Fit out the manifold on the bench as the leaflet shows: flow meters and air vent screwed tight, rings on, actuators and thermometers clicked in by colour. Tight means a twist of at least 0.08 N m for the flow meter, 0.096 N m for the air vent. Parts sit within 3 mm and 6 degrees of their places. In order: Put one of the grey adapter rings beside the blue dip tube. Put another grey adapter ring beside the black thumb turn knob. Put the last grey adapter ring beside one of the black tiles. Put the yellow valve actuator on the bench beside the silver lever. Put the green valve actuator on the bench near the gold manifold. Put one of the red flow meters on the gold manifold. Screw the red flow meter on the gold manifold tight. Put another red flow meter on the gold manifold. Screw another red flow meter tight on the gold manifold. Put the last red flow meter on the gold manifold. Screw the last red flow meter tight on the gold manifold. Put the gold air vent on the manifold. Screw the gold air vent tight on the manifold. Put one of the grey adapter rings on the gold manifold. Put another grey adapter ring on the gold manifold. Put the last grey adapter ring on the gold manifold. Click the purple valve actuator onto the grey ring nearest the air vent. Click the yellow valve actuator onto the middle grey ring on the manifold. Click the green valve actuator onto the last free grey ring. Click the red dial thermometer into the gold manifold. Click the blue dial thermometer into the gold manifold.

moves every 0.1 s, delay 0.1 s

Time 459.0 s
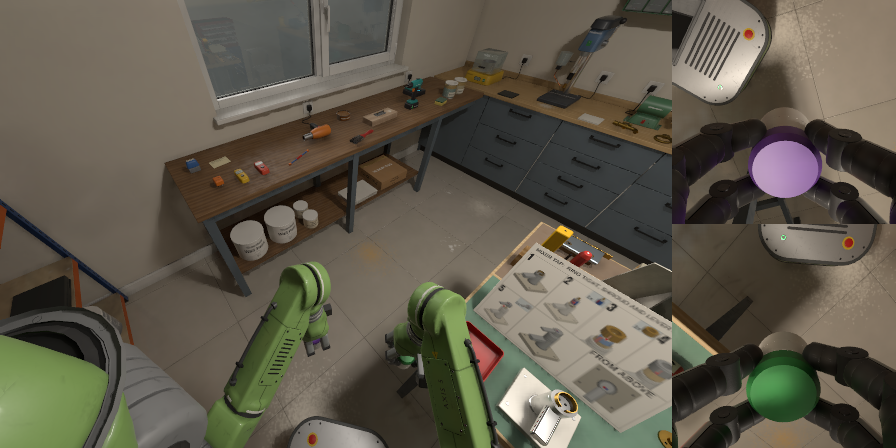C547 R543665296500600500400500509023t519480645i518519646m482518646r482482646e552625225 L486665306500600500466500594022t519519646i518482645m482483645r482518645e449628246 E511547

Ri504475489m504478490r504523490 Li504525488m504522490r504476489 B547537487
Ri504475488m504478490r504523490 Li504525488m504522490r504476489 B544535487
Ri504475488m504478490r504523490 Li504525488m504522490r504476489 B541533488
Ri504475488m504478490r504523490 Li504525488m504522490r504476489 B539530489
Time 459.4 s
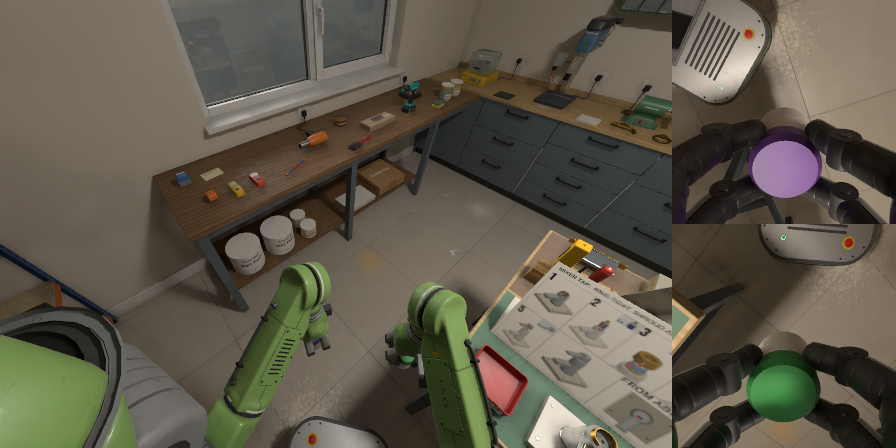C547 R543665295500600500400500509023t519480645i518519646m482518646r482482646e553625224 L486665306500600500466500594022t519519646i518482645m482483645r482518645e450627245 E511547

Ri504475489m504478490r504523490 Li504525488m504522490r504476489 B536528490
Ri504474489m504478490r504523490 Li504525488m504522490r504476489 B533526490
Ri504474488m504478490r504523490 Li504525488m504522490r504476489 B529523491
Ri504474488m504478490r504523490 Li504525488m504522490r504476489 B525520493
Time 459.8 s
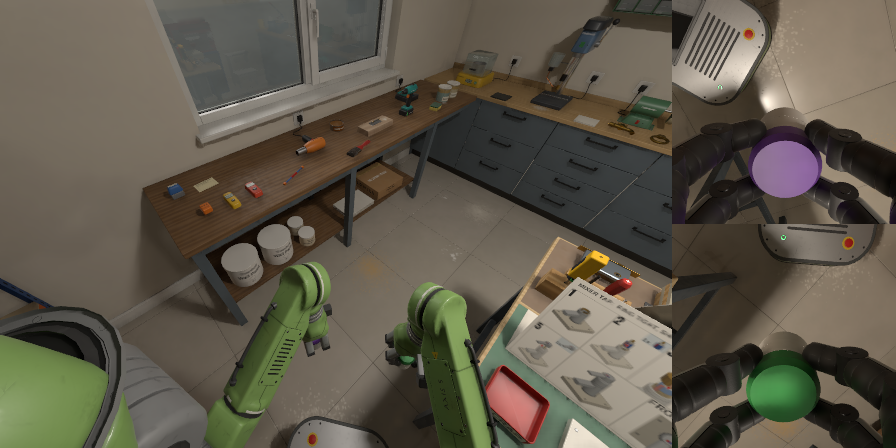C547 R543665295500600500400500509023t519480645i518519646m482518646r482482646e553625224 L486665306500600500466500594022t519519646i518482645m482483645r482518645e450627244 E511547

Ri504475488m504478490r504523490 Li504525488m504522490r504476489 B522517494
Ri504475488m504478490r504523490 Li504525488m504522490r504476489 B518515495
Ri504475488m504478490r504523490 Li504525488m504522490r504476489 B515512496
Ri504475488m504478490r504523490 Li504525488m504522490r504476489 B511509497
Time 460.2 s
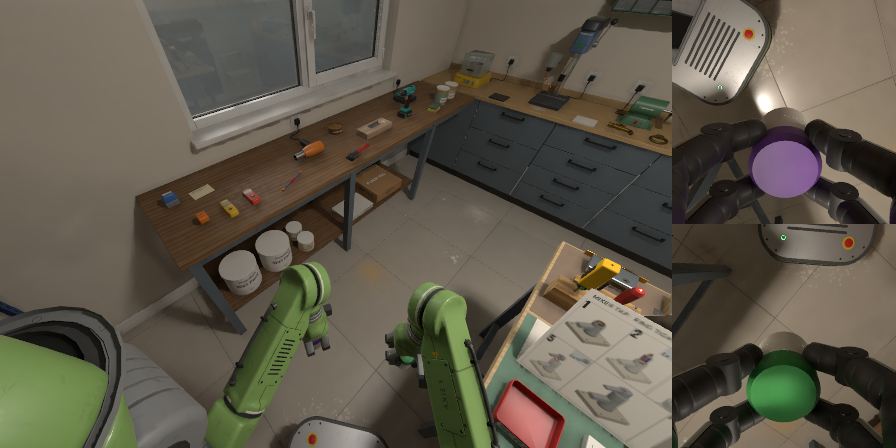C547 R543665295500600500400500509023t519480645i518519646m482518646r482482646e553625223 L486665306500600500466500594022t519519646i518482645m482483645r482518645e450627243 E511547

Ri504474488m504478490r504523490 Li504525488m504522490r504476489 B507506497
Rt499518492i504474488m504478490r504523490 Li504525488m504522490r504476489
Ri504474488m504478490r504523490 Li504525488m504522490r504476489 B502501498
Ri504474488m504478490r504523490 Li504525488m504522490r504476489 B505502496
